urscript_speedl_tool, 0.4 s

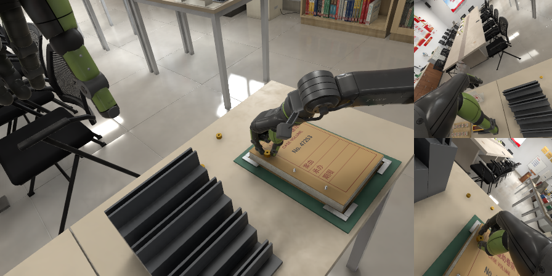R 67 518 505, 1 100 0, -79 0 61, 3, tips 10 35 125, 19 60 125, 7 45 69, -10 42 61, -22 41 56. L -151 117 218, 0 100 0, 84 0 -54, 96, tips 15 12 123, 21 -106 124, 4 -106 125, -13 -107 122, -28 -104 102. Camera 567, -11 66 74, 99 16 0

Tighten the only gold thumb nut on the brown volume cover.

speedl(in_tool([0.000, 0.000, 0.000, 0.00, 0.00, 0.00]), a=5) # right
rq_move(246) # right
set_thumb([-0.005, -0.039, 0.010]) # right
set_index([-0.007, 0.040, 0.010]) # right
set_middle([0.000, 0.000, 0.000]) # right
set_ring([0.000, 0.000, 0.000]) # right
set_little([0.000, 0.000, 0.000]) # right
speedl(in_tool([0.000, 0.000, 0.000, 0.00, 0.00, 0.00]), a=5) # left
rq_move(0) # left
set_thumb([0.000, 0.000, 0.000]) # left
set_index([0.000, 0.000, 0.000]) # left
set_middle([0.000, 0.000, 0.000]) # left
set_ring([0.000, 0.000, 0.000]) # left
set_little([0.000, 0.000, 0.000]) # left
